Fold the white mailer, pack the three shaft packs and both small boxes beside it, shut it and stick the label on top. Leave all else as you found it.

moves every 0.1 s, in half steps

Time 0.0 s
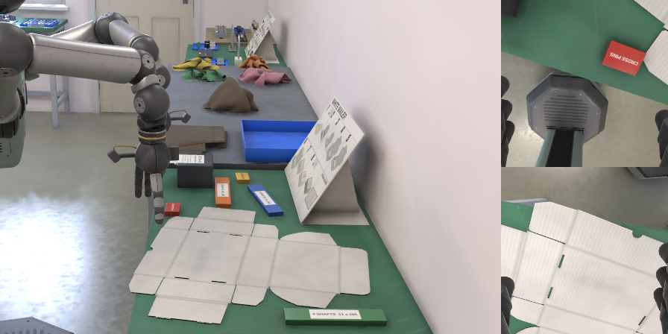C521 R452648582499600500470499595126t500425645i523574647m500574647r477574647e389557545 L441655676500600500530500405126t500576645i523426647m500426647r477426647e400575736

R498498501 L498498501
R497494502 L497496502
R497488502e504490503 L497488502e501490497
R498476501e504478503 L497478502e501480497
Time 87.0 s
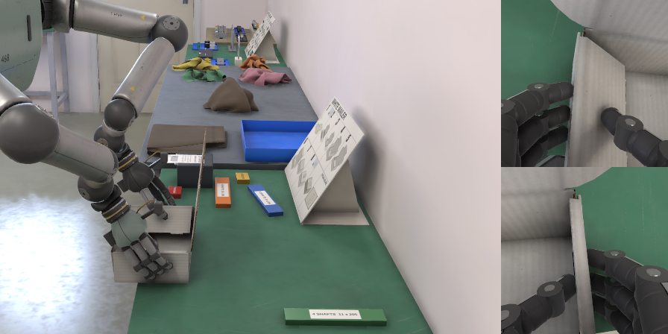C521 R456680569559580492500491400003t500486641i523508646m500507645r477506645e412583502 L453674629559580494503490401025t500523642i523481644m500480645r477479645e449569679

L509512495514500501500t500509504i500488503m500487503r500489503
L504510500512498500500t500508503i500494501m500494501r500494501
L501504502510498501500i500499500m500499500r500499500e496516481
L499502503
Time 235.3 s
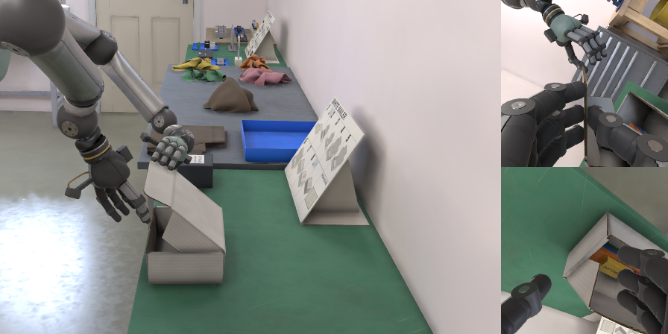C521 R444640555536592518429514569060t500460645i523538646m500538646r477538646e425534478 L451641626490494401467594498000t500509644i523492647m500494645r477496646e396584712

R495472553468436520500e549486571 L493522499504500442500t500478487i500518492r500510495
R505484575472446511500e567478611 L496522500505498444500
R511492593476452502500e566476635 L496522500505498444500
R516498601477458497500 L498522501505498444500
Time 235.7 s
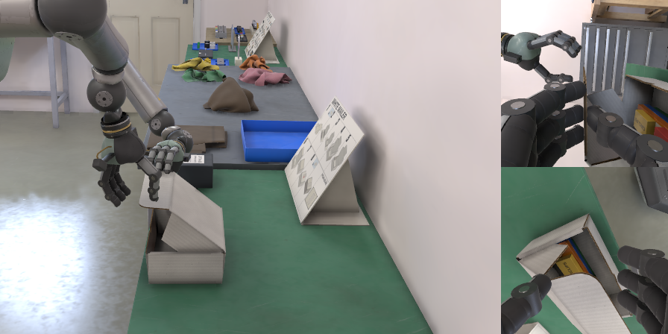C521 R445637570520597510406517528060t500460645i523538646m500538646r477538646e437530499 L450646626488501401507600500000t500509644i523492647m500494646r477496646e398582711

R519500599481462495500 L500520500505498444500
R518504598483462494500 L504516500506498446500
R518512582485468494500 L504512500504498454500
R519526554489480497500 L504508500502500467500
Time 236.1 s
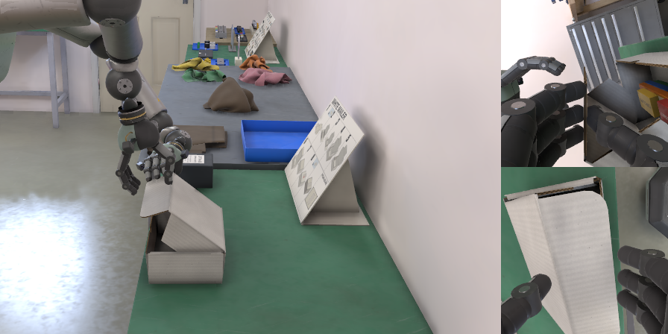C521 R449638591522597503403522499060t500460645i523538646m500538646r477538646e444530527 L450649626490507401543590502000t500509644i523492647m500494646r477495646e400580711

R519534526496490497500 L504506500503500480500
R516530507499496498500 L504500500503498489500
R511524499 L502498499
R506522499501500497500 L503500501501498493500
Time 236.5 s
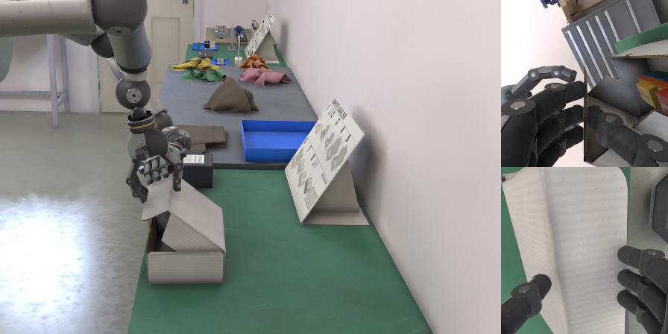C521 R453645595523597501403523493060t500460645i523538646m500538646r477538646e445534533 L450650626491509401551586503000t500509644i523493647m500494646r477495646e401579711

R506520499502500495500 L503502501500498488500
R504518500502500495500e500506509 L503502501503500485500
R506514499502500495500e500504509 L504502500502500483500
R508512498e501510506 L503502501502498483500
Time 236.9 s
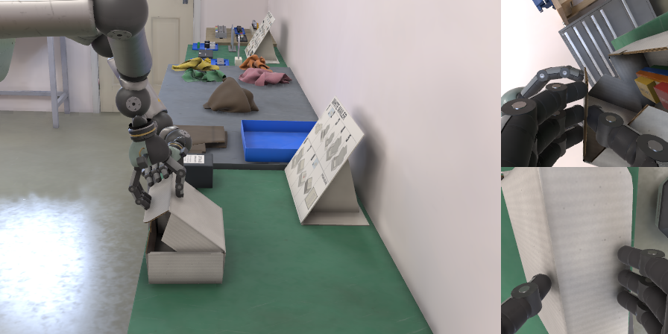C521 R455649595526597502404526493060t500460645i523538646m500538646r477538646e445536534 L451651626492510401559581503000t500509644i523494647m500494646r477495646e402579710

R505512497500500496500r500500501e500510500 L502500499501498486500
Rr500500501
R503504496
Rm500498500 L502494499
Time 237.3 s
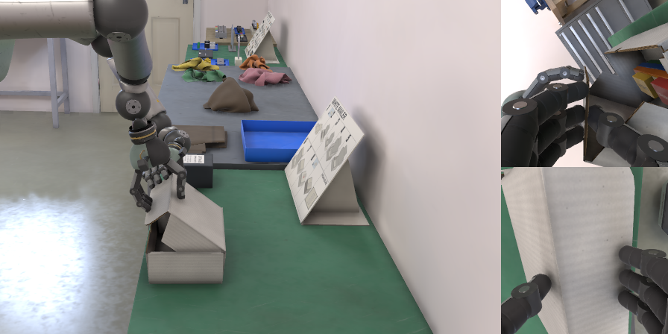C521 R455650595527596502404527493061t500460645i523539646m500539646r477539646e445537534 L451652627493511401563577505000t500509644i523494647m500495645r477495646e402579711

Rr500499501
Ri500498500 L499494498t500486493i500509496m500506497r500506497
R503504496 L497492499t500497499i500502500m500501500r500501500
R503506496i500498501 L496492497t500501500i500499500m500499500r500499500
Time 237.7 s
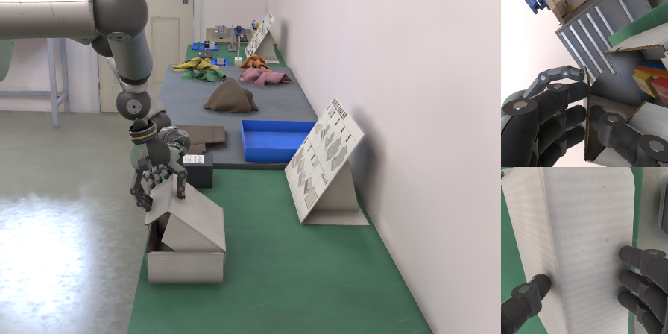C521 R455650595527596502404527493061t500460645i523539646m500539646r477538646e445537534 L451651627494511401564577505000t500512645i523495647m500495645r477495646e401578711

Rm500498501 L496492497
R504508495500502496500m500497501 L497494502t500499499i500498500m500498500r500498500
R505508497 L500494516t500498499i500497500m500498500r500498500
R505508497 L502492540502502499500t500498498i500496500m500496500r500496500
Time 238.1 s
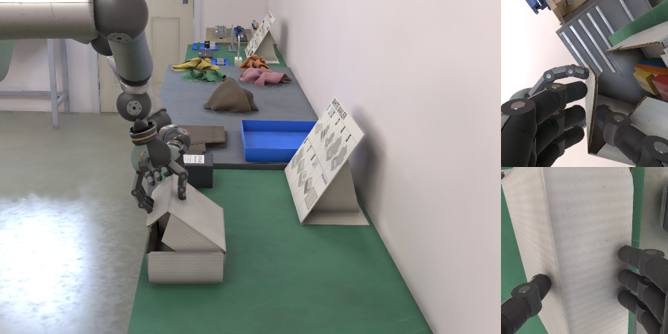C521 R456651595528596502404528494061t500460645i523538647m500538647r477538647e445537534 L451650629493511401564577504006t500517646i523493647m500493645r477494646e401578712

Ri500498500 L502488565506500499500t500496497
R504506495500500496500 L501484575518498499500i500497500m500497500r500496500
R505506497m500497499r500498500 L500480566534498499500t500499500i500496500m500497501r500496501
R507506496500500496500i500498499 L502476556546498497500t500501501m500497501
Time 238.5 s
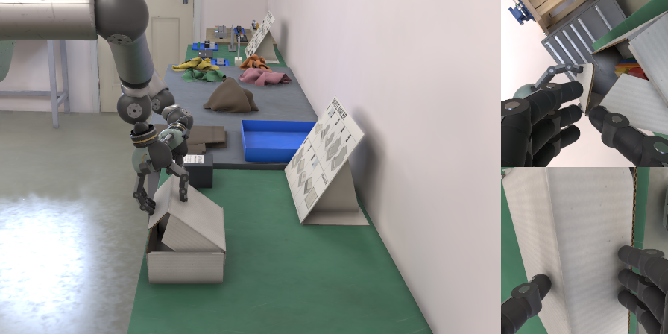C521 R457652595529596502405529494061t500460645i523538647m500538647r477539647e445538535 L452647644495529404565574519006t500513644i523489647m500489646r477489646e399565718

R510506497 L502476549555498496500r500497501e493382529
R510506497500500496500 L502474549564498496500e481394527
R510506497502500495500 L498472549570498498500e477410520
R512506498502500495500i500498500 L496470550577498498500e480430513
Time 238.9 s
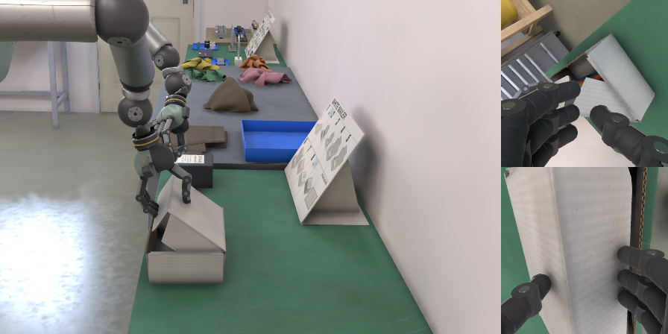C521 R459653595531595502405531494060t500460645i523538646m500538646r477538647e445539535 L453643656499569428566555552009t500514645i523487647m500488646r477487647e395542725

R517506497499500494500t500501501 L498466554583498497500e490450503
R517506497499500494500t500501500r500498499 L500472546569498496500e503474496
R514504497 L501482530547500499500e516486491
R510502497501502497500i500499500 L501492513525500500500e516492491
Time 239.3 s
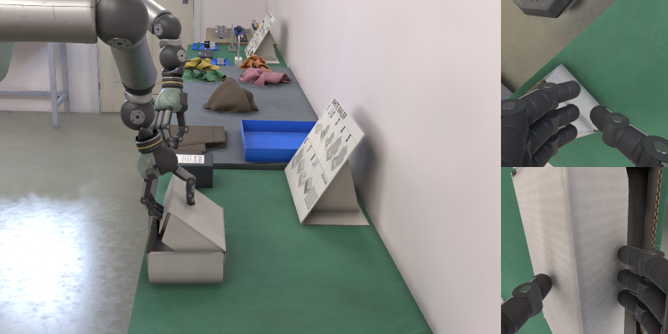C521 R461654596534594502406534493059t500461645i523538646m500538646r477538646e445540536 L453638666502593464566526570009t500514645i523487647m500488646r477487647e393535726

Rt500499500 L501496502e513498490
R503500496501500497500t500499500r500498500 L496498497503500501500e505502497
L498498497
hold
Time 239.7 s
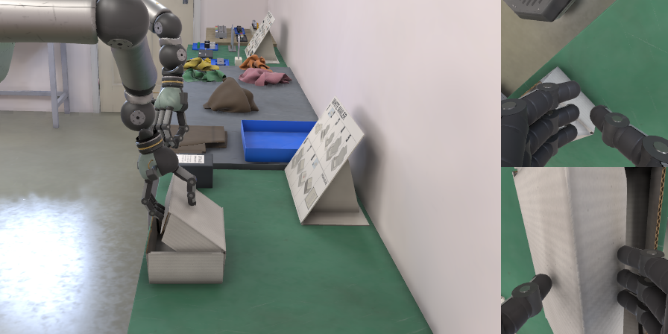C521 R462654596534594502406534494059t500461645i523538646m500537646r477538646e445540536 L453638666502594466566524571009t500514645i523487647m500488646r477487647e394535725

Rm500499500
R501502497
R498504497501500502500
R493510495500500504500
R488516495499502507500
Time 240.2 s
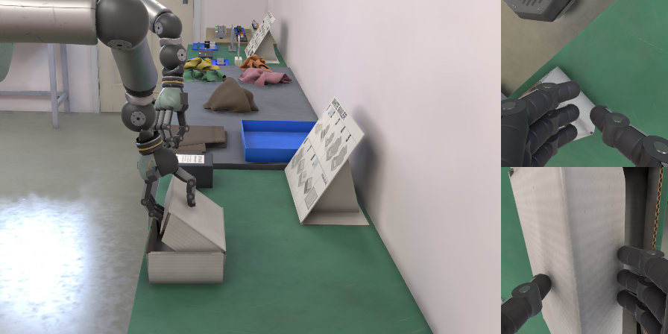C521 R461656595533595502406533494059t500460645i523537646m500537646r477537646e445541535 L453638666502594466566524571009t500514645i523487647m500488646r477487647e394535725

R485520497498502508500m500500501
R484522495499500510500i500500501
R485524494500500512500t500502500r500499500
R485526494501500513500t500501500i500499500m500499500
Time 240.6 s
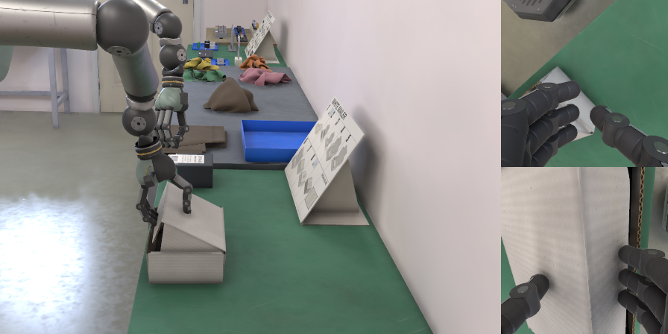C521 R458660595526597501404526494063t500458645i523539647m500539647r477538646e445544536 L453638666502594466566524571009t500514645i523487647m500488646r477487647e394535725

R484522495501500518500t500504500i500497499m500497499r500498500
R479518496498500522500t500506500i500496499r500496500
R476518495497500520500t500502500i500501500m500500499r500501500
R475520496499500514500t500503500m500501500r500501500
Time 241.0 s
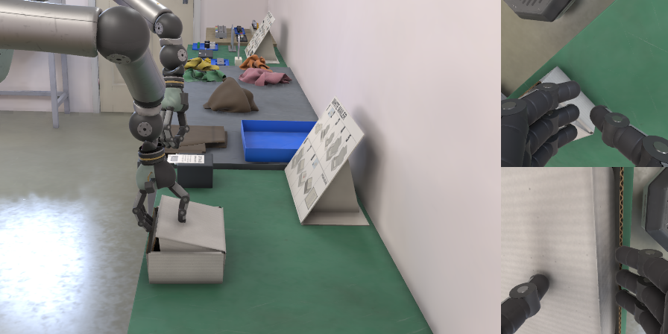C521 R455664595514599501401514493060t500458645i523536646m500536646r477536647e445547535 L453639666502594466566524571009t500514645i523487647m500488646r477487647e394535725

R480520497t500503500i500502500
R486520496t500504500
hold
Rt500505500
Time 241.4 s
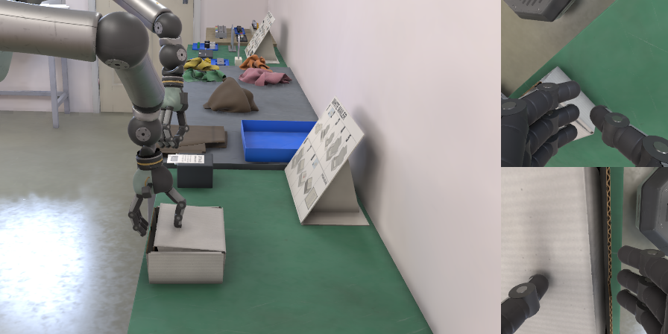C521 R453667595512599501401512494062t500457645i523538646m500538646r477537646e445549535 L453638666502594466566524571009t500514645i523487647m500488646r477487647e394535725

R494498497
R494484497t500506500
R495460491t500506500
R497438483499500503500t500502500e503454480
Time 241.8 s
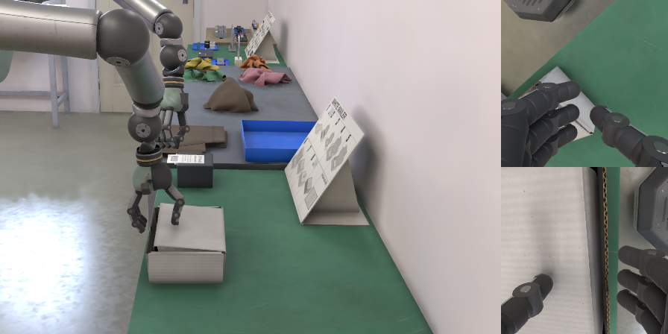C521 R452663594511599501401511493058t500462645i523538646m500538646r477537646e445547534 L453639666502594466566525571009t500514645i523487647m500488646r477487647e394535725

R500440454500500504500t500499500e500452454
R503454423500500504500t500498500e496460427
R503466400500500504500
R505472387498500505500t500498500
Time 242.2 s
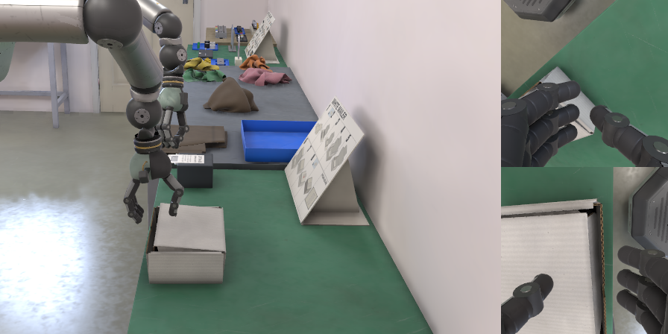C521 R453652580508600501401509493058t500462645i523538646m500538646r477537646e444537519 L453638666502594466566524571009t500514645i523487647m500488646r477487647e394535725

R504474385499502507500
R504474388499500507500
R503474386498500505500e457494395
R503474386498500505500
